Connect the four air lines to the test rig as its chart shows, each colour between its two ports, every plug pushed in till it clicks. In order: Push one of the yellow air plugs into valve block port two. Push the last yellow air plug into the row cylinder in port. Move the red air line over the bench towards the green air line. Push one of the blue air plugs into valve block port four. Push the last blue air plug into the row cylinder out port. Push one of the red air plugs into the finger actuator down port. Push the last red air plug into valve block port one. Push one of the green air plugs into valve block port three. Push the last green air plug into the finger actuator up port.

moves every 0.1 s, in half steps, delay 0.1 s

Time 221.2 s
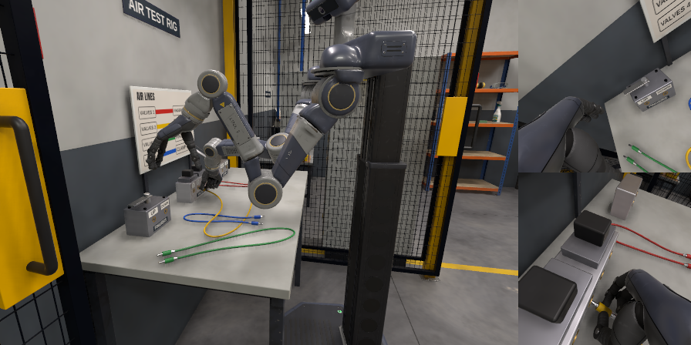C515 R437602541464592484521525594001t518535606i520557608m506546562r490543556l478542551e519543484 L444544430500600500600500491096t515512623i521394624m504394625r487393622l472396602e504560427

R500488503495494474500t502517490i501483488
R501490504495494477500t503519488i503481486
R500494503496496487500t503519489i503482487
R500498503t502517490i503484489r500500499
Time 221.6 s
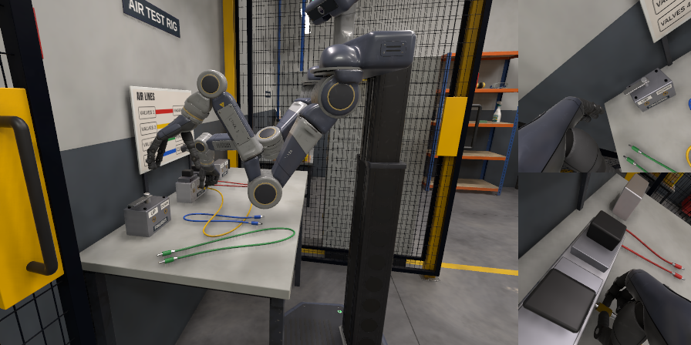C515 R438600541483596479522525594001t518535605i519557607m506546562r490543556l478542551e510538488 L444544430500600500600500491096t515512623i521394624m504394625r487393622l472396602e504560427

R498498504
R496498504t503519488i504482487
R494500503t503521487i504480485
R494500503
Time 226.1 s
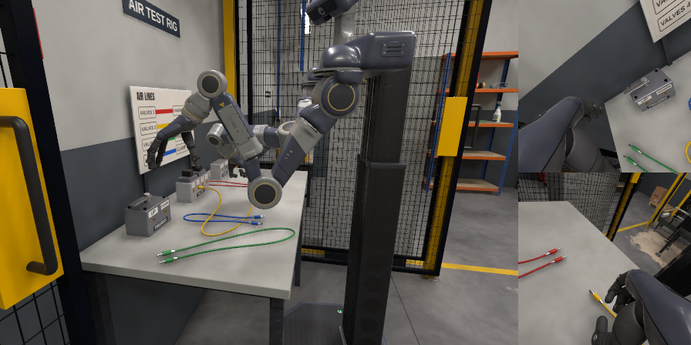C515 R481584531487595528597505525011t517529607i517566608m506543574r490540566l478540559e528532471 L444544430500600500600500491096t515512623i521394624m504394625r487393622l472396602e504561427

R559550502509546492500e488504508
R553562514507538493500e488522516
R535558517504524496500
R518544516501510499500
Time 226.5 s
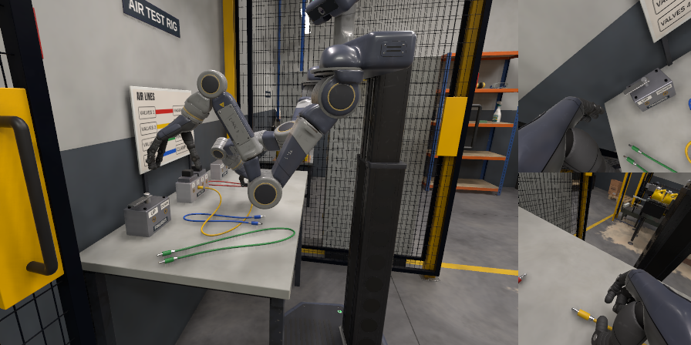C515 R494596532503593537600499494011t517529607i517566608m506543574r490540566l478540559e527532472 L444544430500600500600500491096t515512623i521394624m504394625r487393622l472396602e504561427

R508522509
R503506503
hold
hold
R499518514499502501500
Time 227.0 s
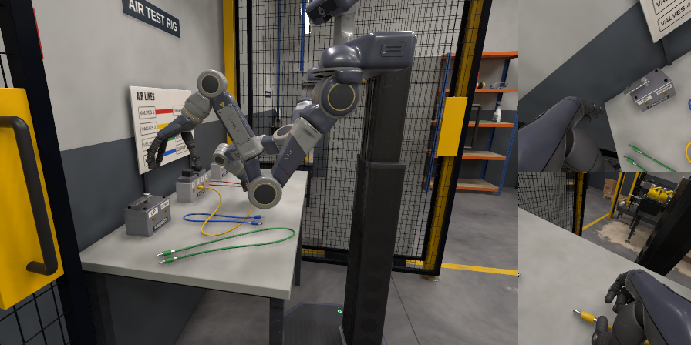C515 R495600533504593537600499492011t517529607i517566608m506543574r490540566l478540559e526535474 L444544430500600500600500491096t515512623i521394624m504394625r487393622l472396602e504561427

R496536525
R497540527
R501534521
R504524513
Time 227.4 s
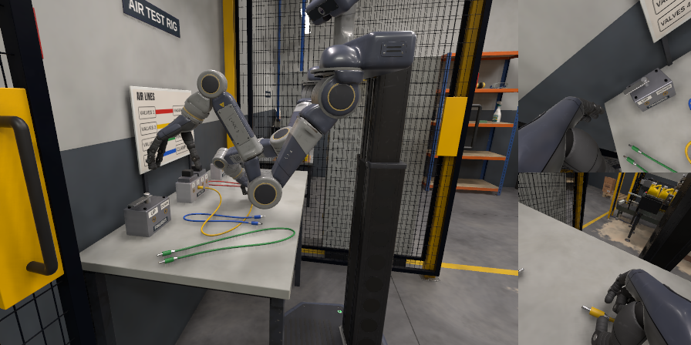C515 R494606537504593537600499491011t517529607i517566608m506543574r490540566l478540559e524538477 L444544430500600500600500491096t515512623i521394624m504394625r487393622l472396602e504561427

R503516506
R501512501
R503508500
hold
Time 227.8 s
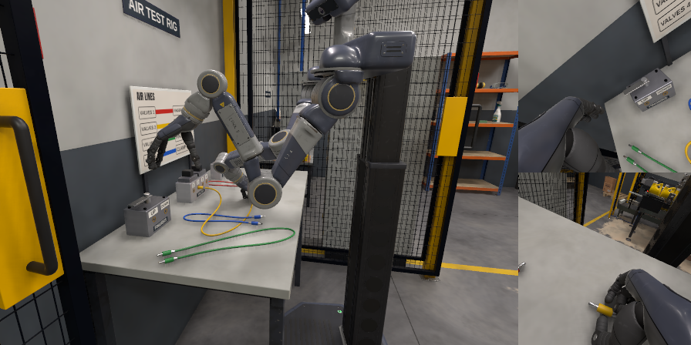C515 R494611539504593537600500491011t517529607i517566608m506543574r490540566l478540559e523540479 L444544430500600500600500491096t515512623i521394624m504394625r487393622l472396602e504561427

Rt500499500
R501502501
hold
Rt499504500i500496500
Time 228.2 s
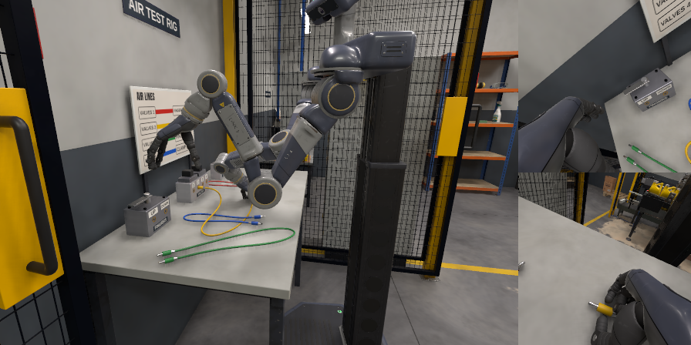C515 R494611539504593537600500491011t518528606i518566608m506543574r490540566l478540559e523540479 L444544430500600500600500491096t515512623i521394624m504394625r487393622l472396602e504561427

hold
Ri501495500
Rt500503500i501495500
Ri500495500
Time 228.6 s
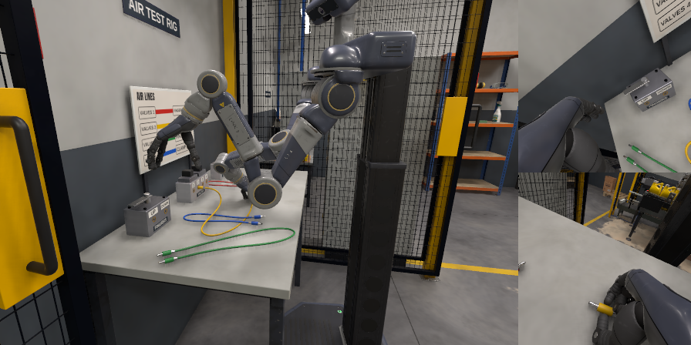C515 R494611539504593537600500491005t517532606i518561608m506543574r490540566l478540559e523541479 L444544430500600500600500491096t515512623i521394624m504394625r487393622l472396602e504561427

Rt500502501i500495501
Rt500498500i499500500
R501500501t501507496i502493495m500500499r500500499l501500499
R500490506t502516490i503485489m500500497r500500497l501500498e496492498
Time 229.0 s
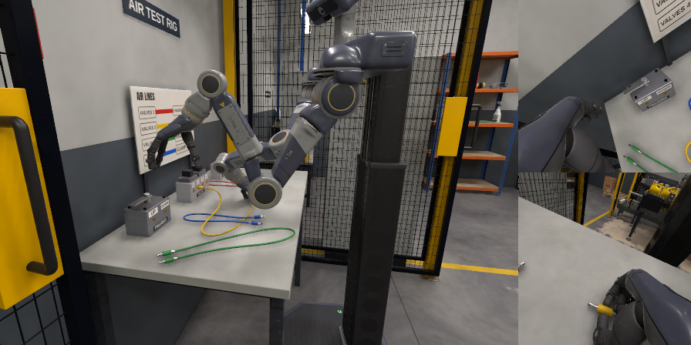C515 R494611539504593537600500491003t518532606i518558608m506543574r490540566l478540559e523540479 L444544430500600500600500491096t515512623i521394624m504394625r487393622l472396602e504561427

R498478513501496501500t502519490i504483489l501500497e496490496
R497468532501486501500t502513493i502488493m500500497r500500497e500496497
R493462555501476504500t501510496i501490496m500500497r500500497l500500498e503506503
R487466580501468507500t501509496i502491496m500500497r500500497l500500498e501514510
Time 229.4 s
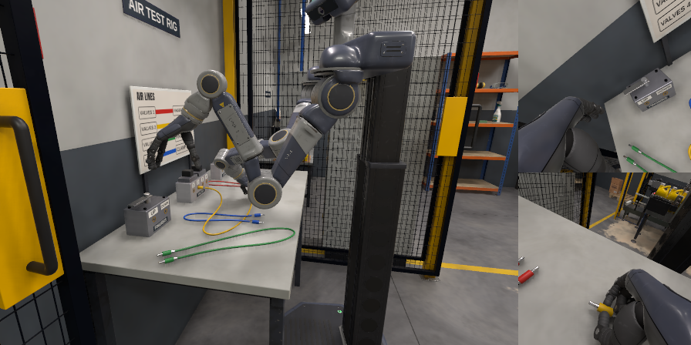C515 R493606544500593537600501498000t518535605i519557606m506543570r490540562l479540556e523539478 L444544430500600500600500491096t515512623i521394624m504394625r487393622l472396602e504561427

R482474598501460507500t501510495i502490495m500500497r500500497l500500498e498522518
R479480607501456507500t501513493i502487493m500500497r500500497l500501498e496526525
R479484607502454509500t501515491i502485491m500500497l500501498e495528529
R480488608501454510500t502517490i503483489m500500497r500501498l500501498e490528534
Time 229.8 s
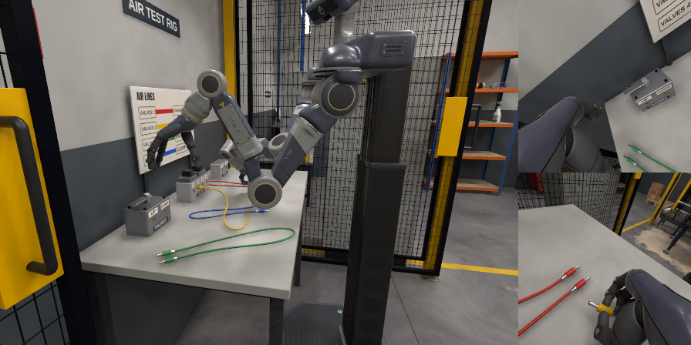C515 R488601565484592535596506528000t518535606i520557607m506544566r490540559l479540553e523543482 L444544430500600500600500491096t515512623i521394624m504394625r487393622l472396602e504560427

R481490612500454508500t503519488i502482487l500501498e483528540
R480494614500454508500t503521486i503480485m500501498e475524550
R478498612498454510500r499501499
R477498611497454511500m500501499
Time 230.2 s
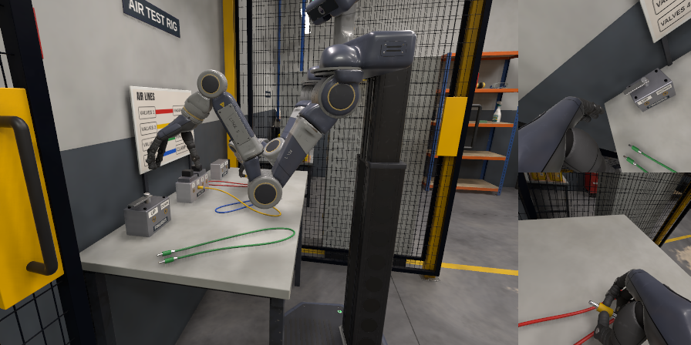C515 R482599589468591525580512559000t518536605i519556607m506544563r491541557l478541551e519549491 L444544430500600500600500491096t515512623i521394624m504394625r487393622l472396602e504560427

R475496612497452508500r499501499
R474498611497454508500
R471500608495454510500
R466498608494454508500i504480485r500502499e454492613
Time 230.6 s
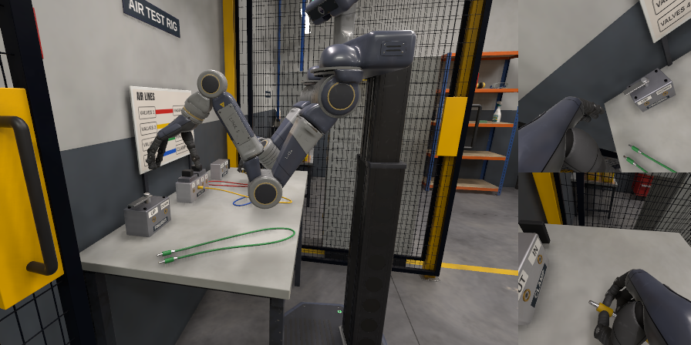C515 R476599613457590509554518582000t518536605i519557607m506545563r490542556l478542551e510552508 L444544430500600500600500491096t515512623i521394624m504394625r487393622l472396602e504560427

R462498606495458507500e458480620
R461502593497464506500e471478613
R463506575497472506500
R467508550498482504500
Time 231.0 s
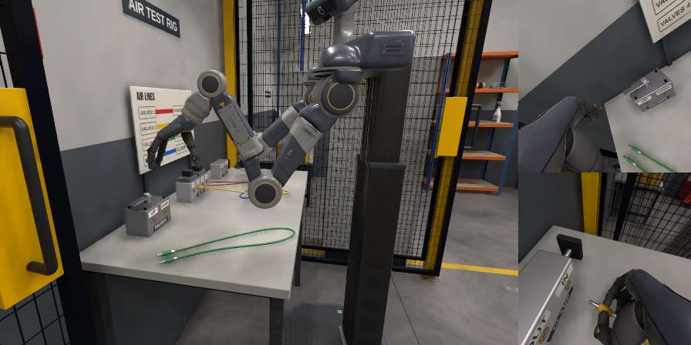C515 R467599633454588492527523593000t518536605i519557607m506545563r490543556l478542551e501549533 L444544431500600500600500491096t515512623i521394624m504394625r487393622l472396602e504560427

R473508527500490503500
R484504509500496503500
Rt502519488i504481487
Rt502517490i504483489
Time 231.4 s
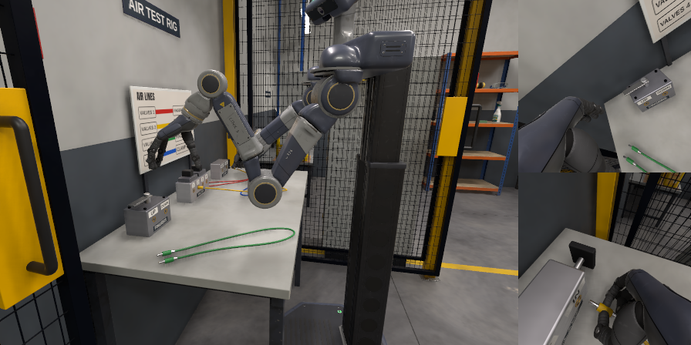C515 R463601639453587488520524595000t518536605i519557607m506545563r490543556l478542551e500546544 L444544431500600500600500491096t515512623i521394624m504394625r487393622l472396602e504560427

Rt501514491i503485490
Rt501510494i503489493m500501499r500500499l500501499
Rt500508495i502490494
hold
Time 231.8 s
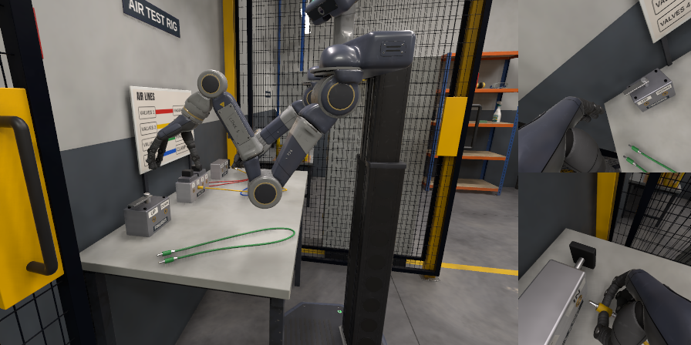C515 R462601639453587488521524595001t518535605i522556608m506545562r490543555l478542550e500546543 L444544431500600500600500491096t515512623i521394624m504394625r487393622l472396602e504560427

R502498496
hold
hold
hold
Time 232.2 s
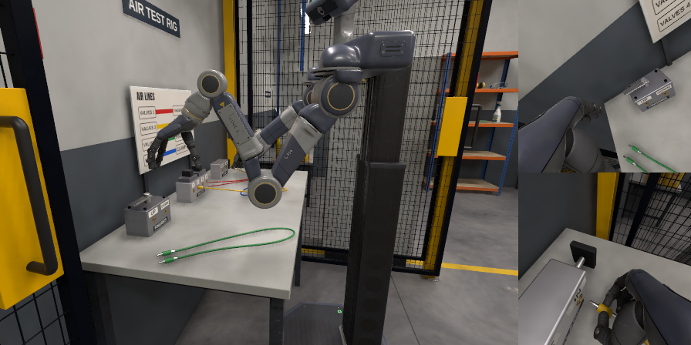C515 R462601638453587488520524595001t518535605i519556607m506546562r490543555l478543550e500546543 L444544431500600500600500491096t515512623i521394624m504394625r487393622l472396602e504560427

hold
hold
hold
hold
hold
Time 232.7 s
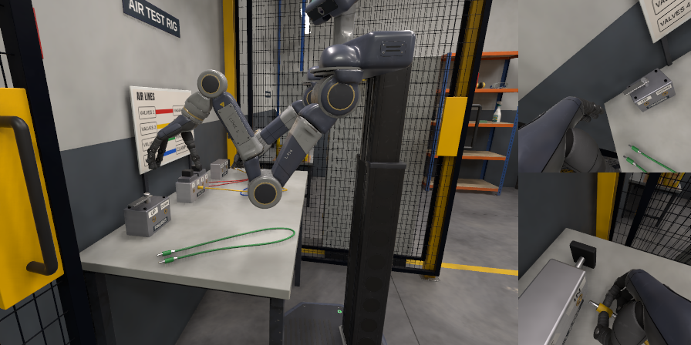C515 R462601638453587488521524595001t518535605i519556607m506546562r490543555l478543550e500546543 L444544431500600500600500491096t515512623i521394624m504394625r487393622l472396602e504560427

hold
R496500498
R492502497
R487502498
R486500499
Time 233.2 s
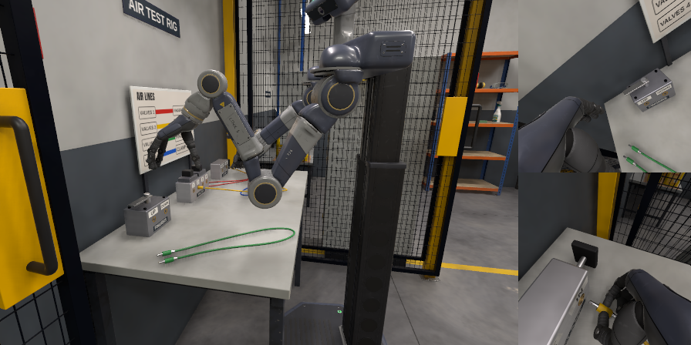C515 R461602638453587488521525595001t518535605i519556607m506546562r490543555l478543550e500546543 L444544431500600500600500491096t515512623i521394624m504394625r487393622l472396602e504560427

R489498502
R490498501
R494498500500498497500
R496496501499496493500
